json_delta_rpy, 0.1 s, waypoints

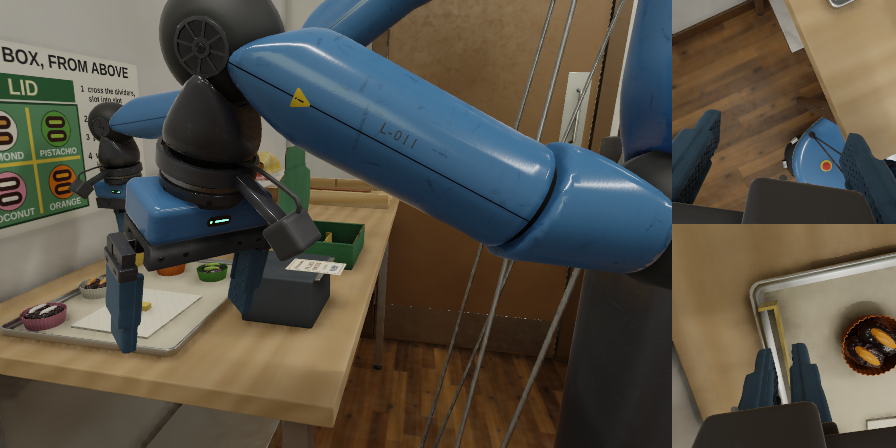R 651 -334 856, -4 -13 -99, -97 26 0, 14. L 424 135 933, 22 -27 -94, -76 -64 0, 94. Base. Camera 324 482 1100, -7 -97 -24, -100 7 3

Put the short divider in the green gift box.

{"right": {"position": {"x": 0.0, "y": 0.0, "z": -10.0}}, "left": {"position": {"x": -0.4, "y": 0.2, "z": 0.2}, "rotation": {"roll": 0.1, "pitch": 0.4, "yaw": 0.4}}, "base": {"forward": -0.6, "left": 0.5, "turn_left": 0.0}}
